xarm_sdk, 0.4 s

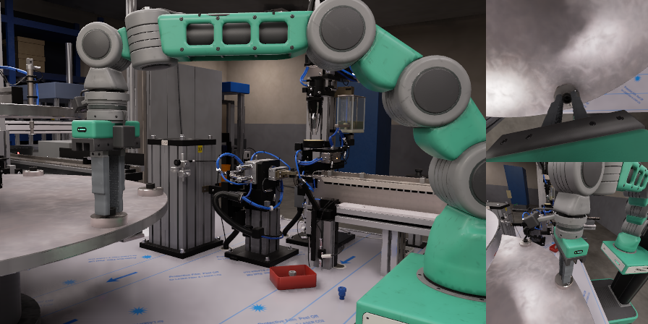R 566 313 1031, 0 0 -100, 21 -98 0, 21. Camera -23 734 1169, 59 -80 -9, -81 -59 1
arm.set_servo_cartesian([566.4, 313.0, 1030.6, 179.9, -0.1, 11.9])
arm.set_gripper_position(160)

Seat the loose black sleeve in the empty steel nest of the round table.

arm.set_servo_cartesian([566.9, 312.5, 1030.5, 179.9, -0.2, 11.9])
arm.set_gripper_position(307)
